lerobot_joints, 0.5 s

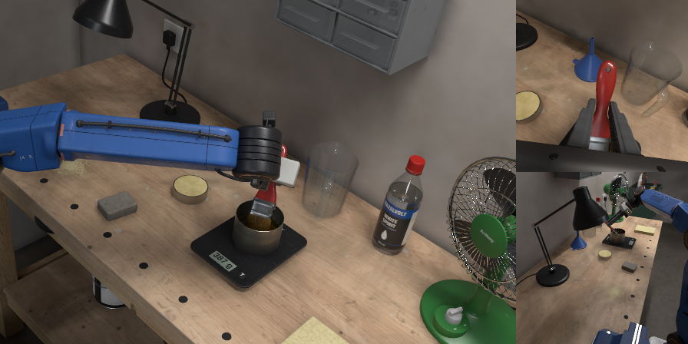R joints 48 10 79 45 79 -77, 870 -457 142, 66 30 -69, 42 -91 0, 23. Camera -15 -1061 932, 65 48 -59, 66 -74 14
{"j1.pos": 48.2, "j2.pos": 9.8, "j3.pos": 78.8, "j4.pos": 44.9, "j5.pos": 78.7, "j6.pos": -77.3, "grip.pos": 18}

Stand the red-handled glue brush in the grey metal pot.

{"j1.pos": 48.2, "j2.pos": 9.8, "j3.pos": 79.1, "j4.pos": 44.8, "j5.pos": 78.6, "j6.pos": -77.6, "grip.pos": 0}
